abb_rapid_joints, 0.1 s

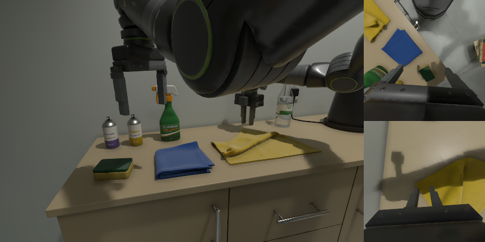R joints 18 44 72 42 -95 -76, 489 -526 48, -1 0 -100, -93 37 1, 28. L joints 58 -19 61 -5 -116 26, 598 -43 209, 0 0 -100, 0 100 0, 110. Torso joints 784. Camera 299 244 286, 55 -79 -29, -83 -56 -4
T_ROB_R: MoveAbsJ [18.3,43.6,71.9,42.0,-94.5,-76.5], vmax, fine, tool0;
T_ROB_R: g_MoveTo 27.9;
T_ROB_L: MoveAbsJ [57.9,-19.3,60.7,-5.1,-115.9,26.1], vmax, fine, tool0;
T_ROB_L: g_MoveTo 110.0;
Set_torso [784.2];

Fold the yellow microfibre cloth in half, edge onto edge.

T_ROB_R: MoveAbsJ [18.2,42.0,69.0,40.3,-91.6,-78.4], vmax, fine, tool0;
T_ROB_L: MoveAbsJ [57.9,-19.3,60.8,-5.1,-116.0,26.1], vmax, fine, tool0;
